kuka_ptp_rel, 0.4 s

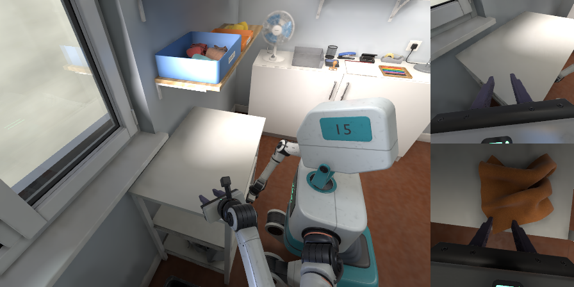R joints 39 46 -105 76 -157 29 80, 377 -325 163, 30 0 -95, 1 -100 0, 51. L joints 146 69 -108 123 -68 58 17, 446 160 885, 58 -52 -62, -67 -75 1, 44. Torso joints 16. Base. Camera 254 578 1545, 27 -70 -66, -94 -34 -2

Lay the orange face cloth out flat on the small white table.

R: PTP_REL {A1 -0.66, A2 -0.87, A3 0.22, A4 -1.66, A5 -0.15, A6 -0.76, A7 0.00}
